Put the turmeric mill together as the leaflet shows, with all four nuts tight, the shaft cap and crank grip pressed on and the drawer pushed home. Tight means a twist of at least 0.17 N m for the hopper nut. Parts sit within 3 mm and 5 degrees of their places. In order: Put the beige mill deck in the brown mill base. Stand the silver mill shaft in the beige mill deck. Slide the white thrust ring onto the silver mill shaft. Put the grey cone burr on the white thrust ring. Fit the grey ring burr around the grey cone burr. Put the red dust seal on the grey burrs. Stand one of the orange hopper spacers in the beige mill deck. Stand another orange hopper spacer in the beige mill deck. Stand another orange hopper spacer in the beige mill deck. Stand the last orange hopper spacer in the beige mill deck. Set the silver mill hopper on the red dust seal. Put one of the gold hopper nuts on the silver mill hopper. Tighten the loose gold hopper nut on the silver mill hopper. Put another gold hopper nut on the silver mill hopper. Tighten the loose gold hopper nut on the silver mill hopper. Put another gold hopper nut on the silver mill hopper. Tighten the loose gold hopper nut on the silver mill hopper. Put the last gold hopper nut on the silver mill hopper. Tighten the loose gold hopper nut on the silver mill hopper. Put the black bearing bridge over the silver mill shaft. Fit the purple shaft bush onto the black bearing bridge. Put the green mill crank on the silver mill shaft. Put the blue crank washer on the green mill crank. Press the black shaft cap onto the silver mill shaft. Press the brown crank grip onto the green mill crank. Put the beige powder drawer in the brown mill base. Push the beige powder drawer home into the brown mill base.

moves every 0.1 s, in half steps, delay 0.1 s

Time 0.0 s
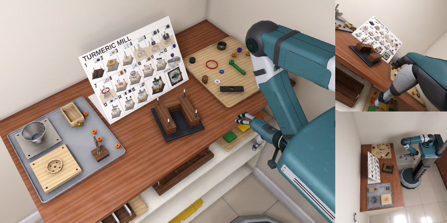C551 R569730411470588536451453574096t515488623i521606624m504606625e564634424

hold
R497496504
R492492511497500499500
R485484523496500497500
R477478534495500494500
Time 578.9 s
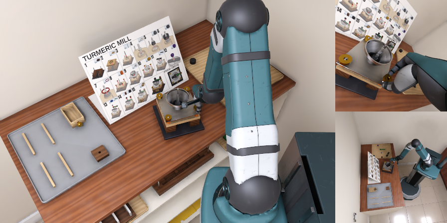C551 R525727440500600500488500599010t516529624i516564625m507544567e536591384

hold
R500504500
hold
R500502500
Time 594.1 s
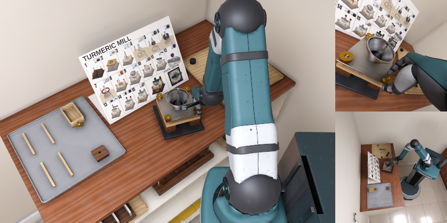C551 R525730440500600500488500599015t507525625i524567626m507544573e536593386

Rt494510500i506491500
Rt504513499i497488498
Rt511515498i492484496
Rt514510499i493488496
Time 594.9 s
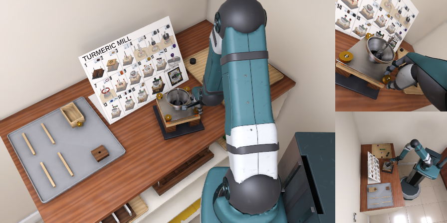C551 R525730440500600500488500599003t505533625i526559625m507544573e536593386

Rt513512496i493489495
R500500500t513514495i494488495
Rt512515495i495487495
Rt511516495
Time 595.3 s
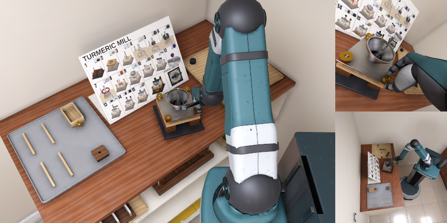C551 R525730440500600500488500599009t512529625i518562626m507544573e536593387

Rt505500500i497502500
Rt503497499i499504500
Rt501496499i499506500
Rt498497500i501504500
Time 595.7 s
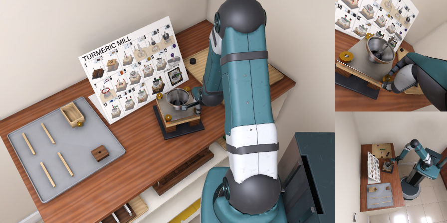C551 R525730440500600500488500599013t517526624i515566626m507544573e536593387

Rt491499500i507502500
Rt485503500i513497500
Rt484507500i515493500
Rt490508500i509492500
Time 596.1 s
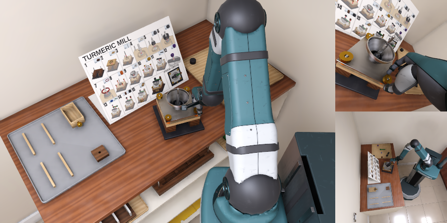C551 R525730440500600500488500599012t504527625i527565626m507544573e536593387

Rt500511500i501490499
Rt509514499i494486497
Rt512515498i492485495
Rt513509499i494490496
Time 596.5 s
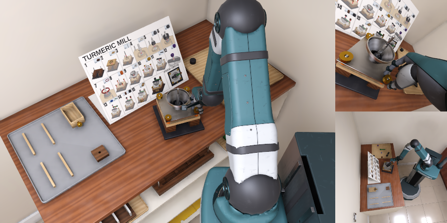C551 R525730440500600500488500599000t502535625i528557626m507544573e536593387

hold
Rt513509498i494490496
Rt513511497i494489495
Rt513512496i493489495
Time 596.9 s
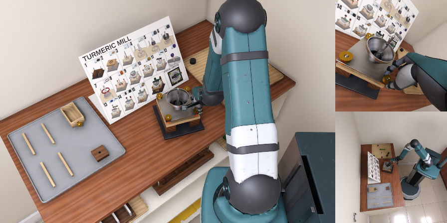C551 R525730440500600500488500599005t506532625i524559626m507544573e536593387

Rt513513495
Rt512515495i495487495
Rt511516495
hold
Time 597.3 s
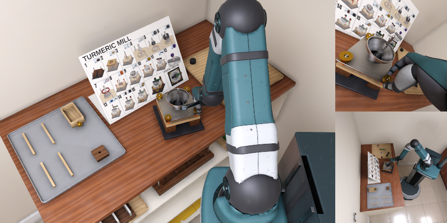C551 R526730440500600500488500599008t514529625i516562626m507544573e536593387

Rt503498499i499503500
Rt501495499i499506500
hold
Rt495497500i505504500
